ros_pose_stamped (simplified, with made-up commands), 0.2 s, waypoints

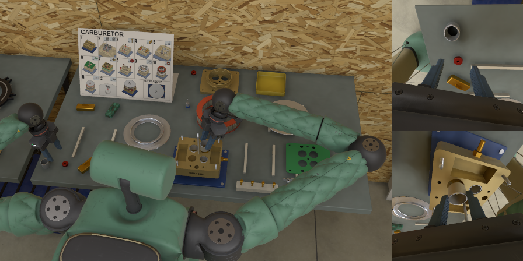R 528 -104 129, -20 28 -94, -82 -57 0, 35. L 407 472 78, -2 -18 -98, 99 -14 0, 52. Base. Camera -575 -335 1512, 63 15 -76, 21 -98 -2
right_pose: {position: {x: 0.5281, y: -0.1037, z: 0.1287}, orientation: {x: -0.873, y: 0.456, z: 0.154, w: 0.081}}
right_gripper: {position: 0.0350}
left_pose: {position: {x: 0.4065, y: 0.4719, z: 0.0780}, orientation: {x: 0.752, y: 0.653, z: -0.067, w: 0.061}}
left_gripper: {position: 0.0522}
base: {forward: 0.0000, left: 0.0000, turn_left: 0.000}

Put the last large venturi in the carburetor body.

right_pose: {position: {x: 0.5282, y: -0.1039, z: 0.1287}, orientation: {x: -0.873, y: 0.456, z: 0.154, w: 0.080}}
right_gripper: {position: 0.0000}
left_pose: {position: {x: 0.3949, y: 0.5091, z: 0.0676}, orientation: {x: 0.726, y: 0.683, z: -0.063, w: 0.057}}
